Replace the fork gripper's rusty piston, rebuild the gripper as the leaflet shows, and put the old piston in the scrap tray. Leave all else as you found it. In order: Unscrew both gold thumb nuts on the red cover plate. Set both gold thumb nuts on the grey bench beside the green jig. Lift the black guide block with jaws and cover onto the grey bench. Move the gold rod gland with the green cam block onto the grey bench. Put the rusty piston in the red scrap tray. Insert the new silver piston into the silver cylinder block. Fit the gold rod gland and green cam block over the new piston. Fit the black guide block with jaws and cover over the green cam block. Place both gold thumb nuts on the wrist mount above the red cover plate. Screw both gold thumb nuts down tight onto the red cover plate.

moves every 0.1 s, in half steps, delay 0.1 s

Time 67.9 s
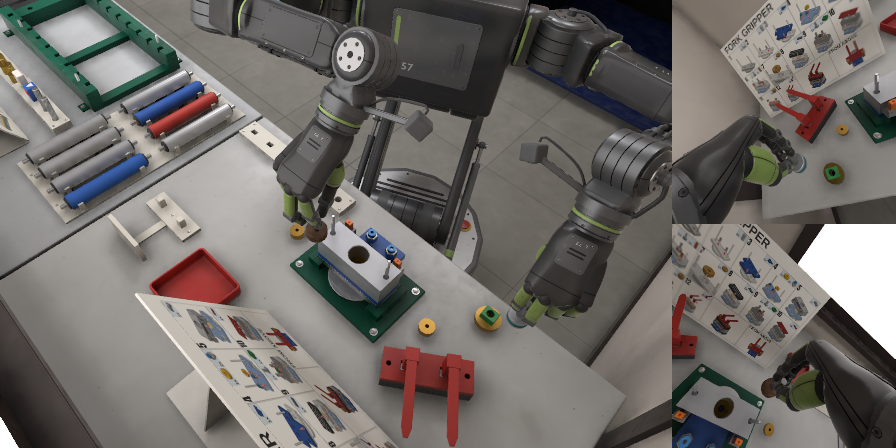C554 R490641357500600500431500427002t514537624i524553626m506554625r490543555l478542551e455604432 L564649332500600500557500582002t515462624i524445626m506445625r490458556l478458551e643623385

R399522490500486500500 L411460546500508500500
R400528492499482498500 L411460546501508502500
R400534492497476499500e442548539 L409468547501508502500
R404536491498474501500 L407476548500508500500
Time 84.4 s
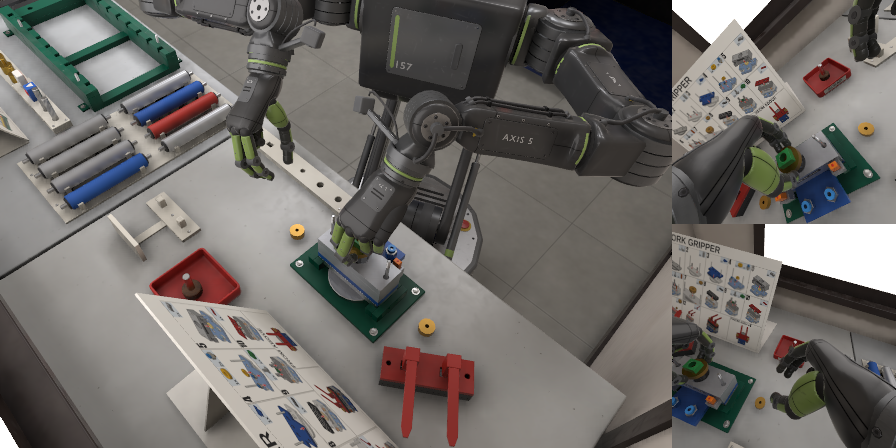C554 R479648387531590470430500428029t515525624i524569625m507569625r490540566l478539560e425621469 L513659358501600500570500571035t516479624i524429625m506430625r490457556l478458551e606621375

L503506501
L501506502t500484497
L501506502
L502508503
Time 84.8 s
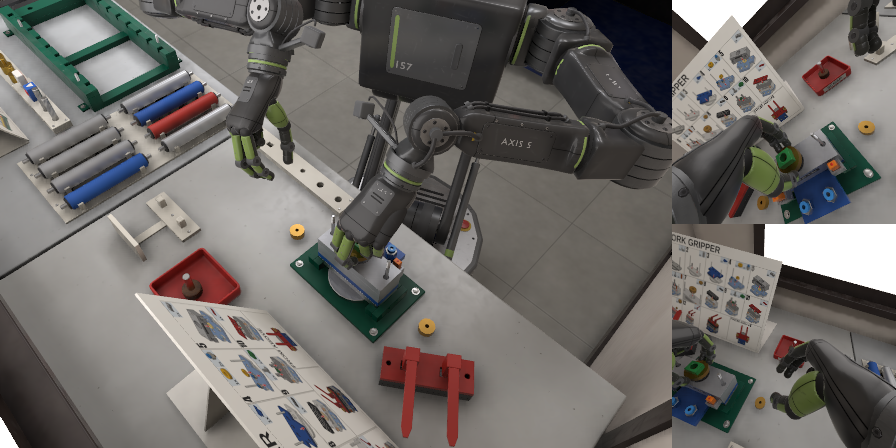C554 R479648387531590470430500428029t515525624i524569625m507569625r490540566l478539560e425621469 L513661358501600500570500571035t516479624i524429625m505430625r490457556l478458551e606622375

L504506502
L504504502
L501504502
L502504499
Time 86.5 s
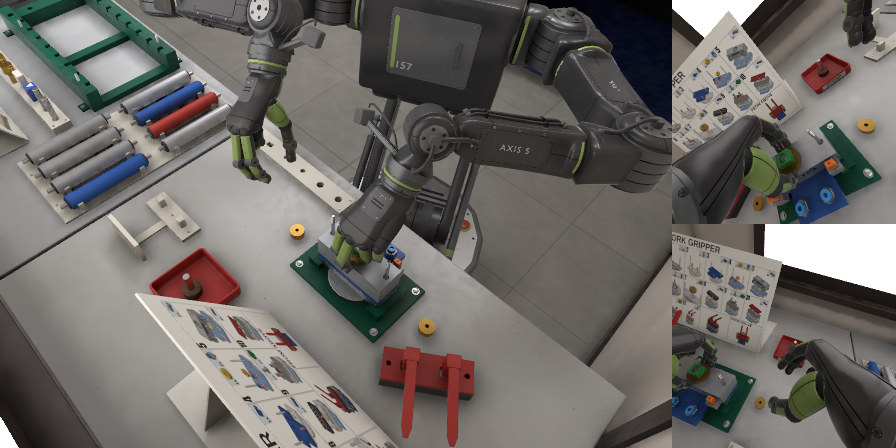C554 R479648387531590470430500428064t515508625i524587626m507587626r490540566l478539560e425621469 L513664358500600499570501571037t515482624i524430624m506429624r490457556l478458551e607624374

L501482502t500509500i500488501m500489501r500501502l500501501e499482503
L503462501t500516500i500479500m500480500r500500504l501502505
L504436500t500513500i500485500m500484500r500501504l500501503
R504498500 L510422494501496502500t500507500i500493500m500492500r500503504l501501505
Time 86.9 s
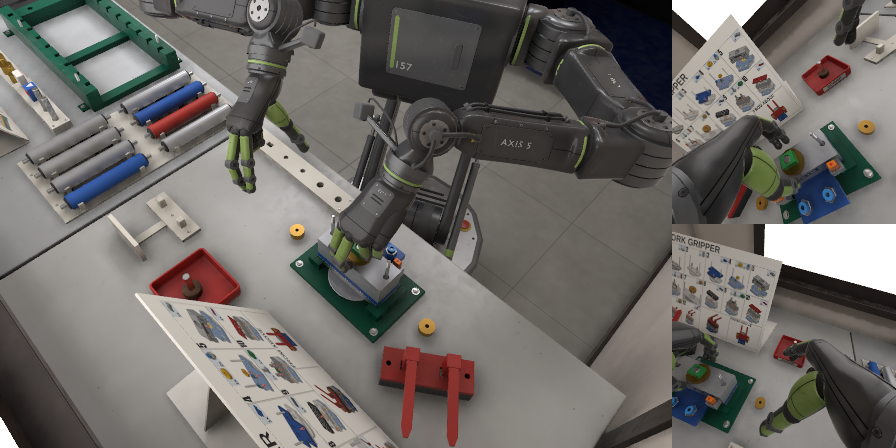C554 R479648387531590470430500428096t515488623i524606624m507606626r490540566l478539560e425621469 L513658358500600500570500571066t515494625i524412625m506413625r490457559l478459554e606619375

R511498487500496500500 L535434472505488509500r500502504l501501504
R518500468500490500500e509492476 L563456449506478515500r500501505
R530500448500486500500 L578480435508474518500
R536500435498482501500 L583494432509472520500l500500501
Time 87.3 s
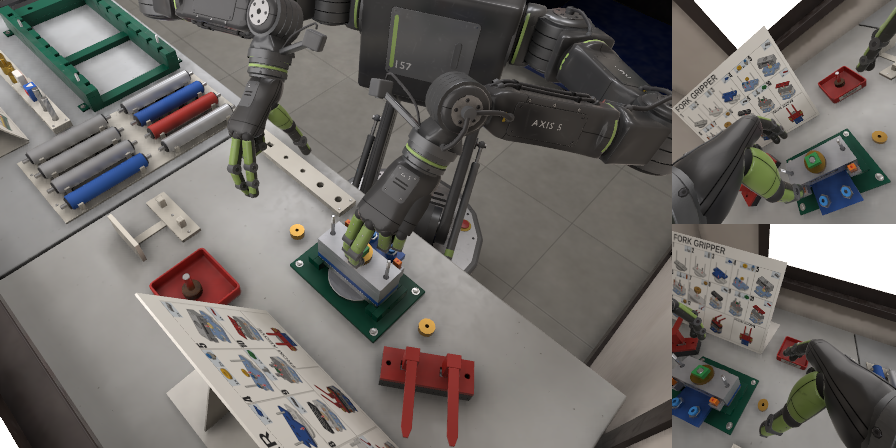C554 R481648382533590472434501425096t515488623i524606624m507606626r490540566l478539560e427620463 L522646350492600503561502579073t515498625i524409625m506409625r490460564l479461558e617618376

R540502426498478501500 L583502432511470519500r500500501e573522513
R542500417500476500500 L581500433509470520500e565518515
R546500413499476498500 L583500432509470520500e561522517
R548500412497476499500 L583500432509472520500e551522516
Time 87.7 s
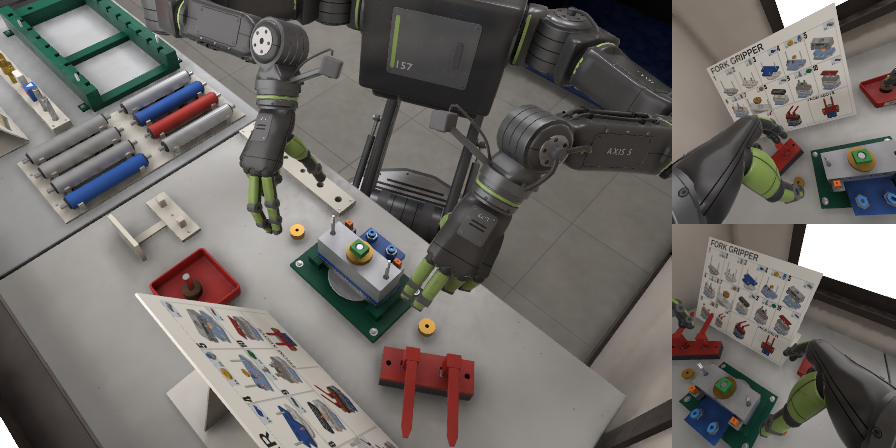C554 R490648365537590478448501415096t515488623i524606624m507606626r490540566l478539560e433621449 L539646335476597507542503591073t515498625i524409625m506409625r490460566l478461559e632623380

R546502413498474501500 L580502434508472518500e544522516
R546502413498474501500 L573508438508474518500e537516515
R545500411499476498500 L556520446506478515500e525516511
R544502414499476498500 L541536455505484509500
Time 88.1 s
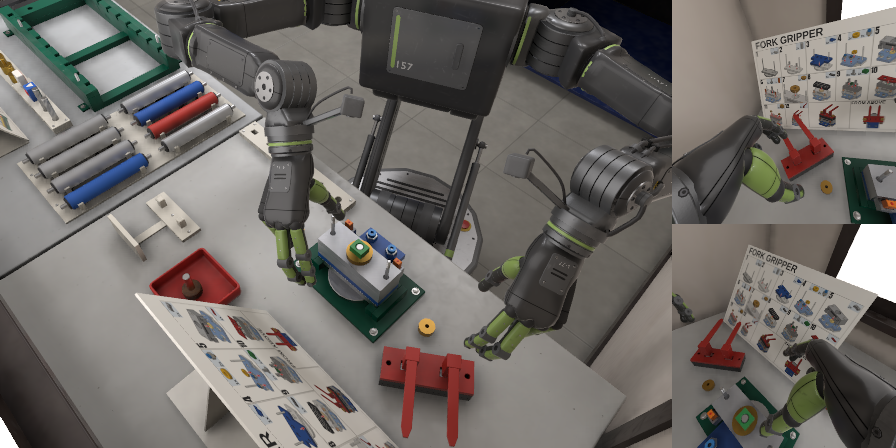C554 R499649348540590485463501407096t515488623i524606624m507606626r490540566l478539560e442621438 L553647322462592508525502597073t515498625i524409625m506409625r490460566l478461559e639627382

R543506419497478499500 L520546467503492505500
R541514427497482499500 L506544478
R535526442497488499500 L499536487500498500500
R531534458497494499500 L498526492
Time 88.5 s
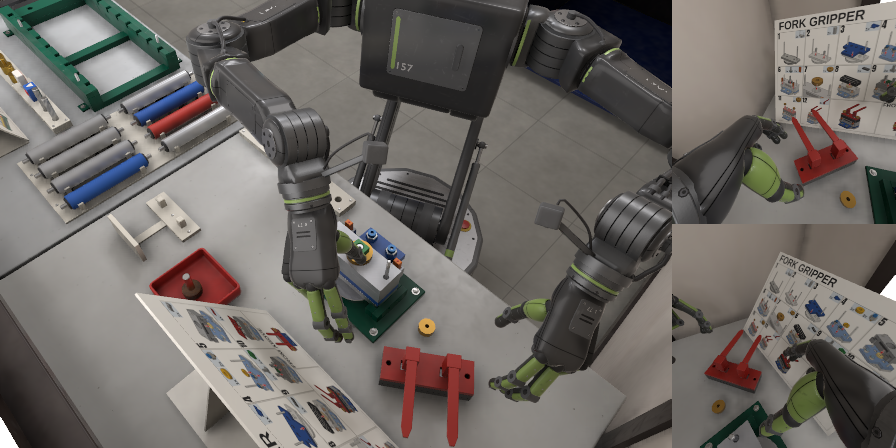C554 R509651330543590492479501402096t515488623i524606624m507606626r490540566l478539560e457624424 L559656314457590508517500598073t515498625i524409625m506409625r490460566l478461559e641631383

R525536471 L496512498
R520534479
R515528486500500500500
R511520491
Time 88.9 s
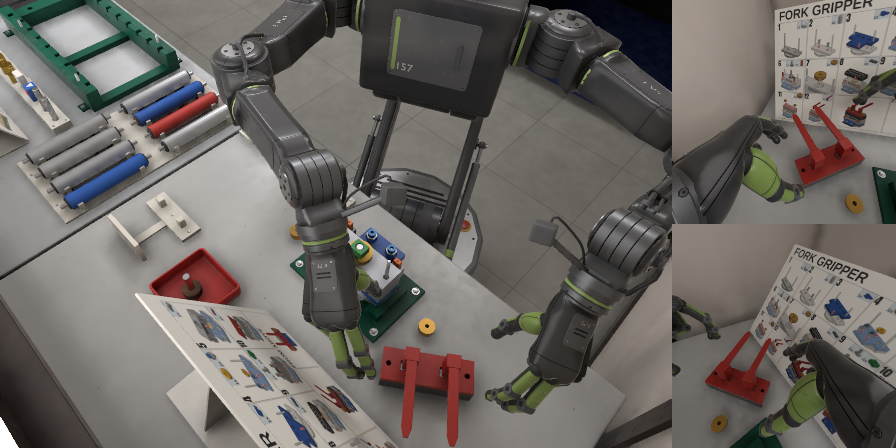C554 R516660321543590493482500402096t515488623i524606624m507606626r490540566l478539560e467629418 L559660312457590508517500599073t515498625i524409625m506409625r490460566l478461559e640633382

R505510497
hold
hold
hold
L499498503
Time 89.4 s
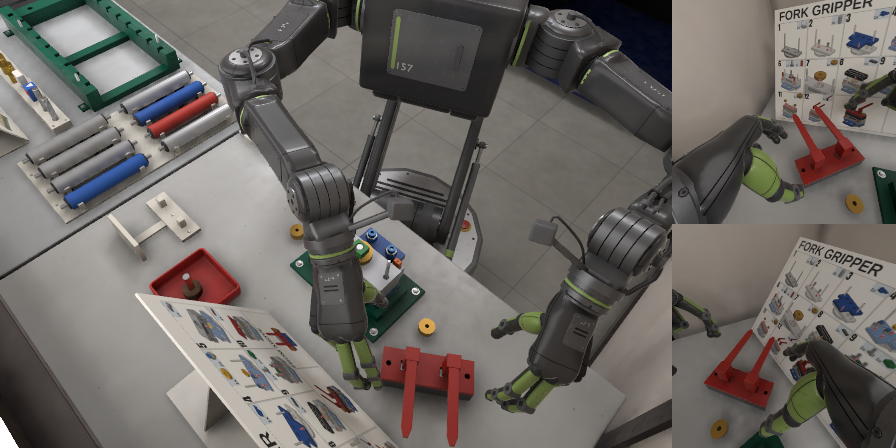C554 R517662320543590493482500402096t515488623i524606624m507606626r490540566l478539560e468630417 L559660312457590508517500599073t515498625i524409625m506409625r490460566l478461559e640633382

R497496502 L498498504
L496498505
R498496504
hold
hold
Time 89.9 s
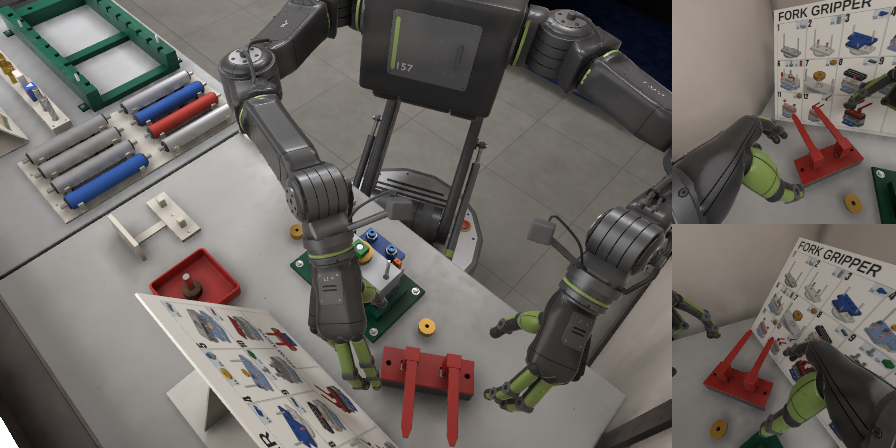C554 R516662320543590493482500402096t515488623i524606624m507606626r490540566l478539560e468630418 L558660312457590508517500599073t515498625i524409625m506409625r490460566l478461559e640633382

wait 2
Ri499500500m499499500
Ri497500500m498481498
Ri494500500m498451482
Ri493499500m500446463
Ri494499500m501462457
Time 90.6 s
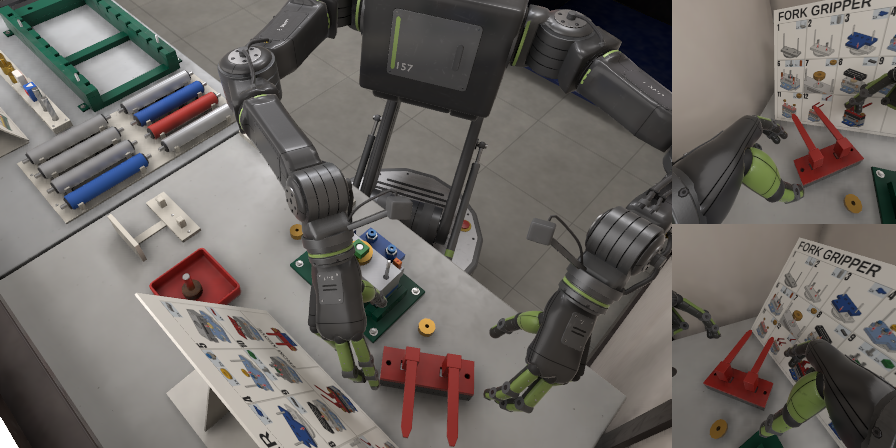C554 R516662320543590493482500402084t515488623i519606624m504568615r490540566l478539560e468630418 L558660312457590508517500599073t515498625i524409625m506409625r490460566l478461559e640633382

Ri497500500m502486471
hold
Rm500499494
Rm500500496
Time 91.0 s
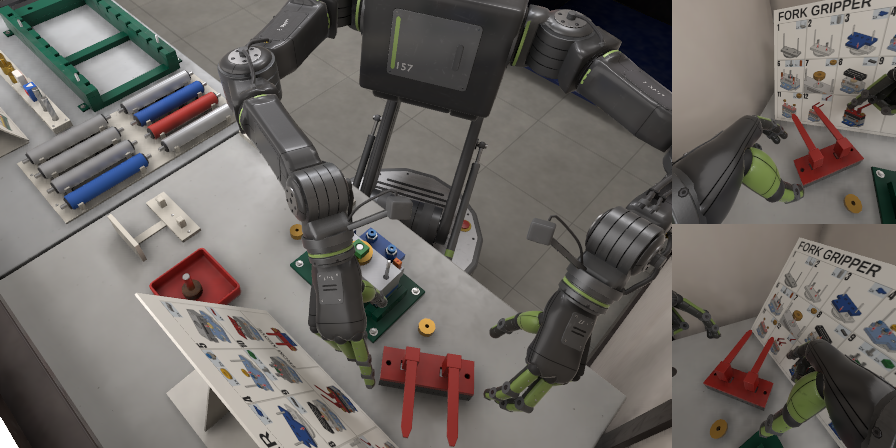C554 R516662320543590493482500402071t515488623i515605624m506544578r490540566l478539560e468630418 L558660312457590508517500599073t515498625i524409625m506409625r490460566l478461559e640633382

hold
Lt500501500i499498500m500503499
Lt500505500i497494500m499521493
Lt500510500i494489500m499538477
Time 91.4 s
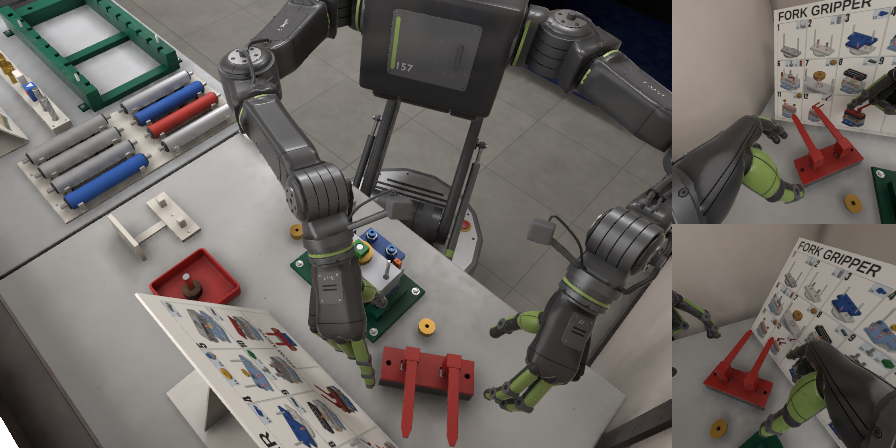C554 R516662320543590493482500402071t515488623i515605624m506544574r490540566l478539560e468630418 L558660312457590508517500599073t515498625i523408626m506412624r490460566l478461559e640633382

Lt500512499i493488499m500539462
Lt501509498i495493498m501524462
hold
Lm501503491
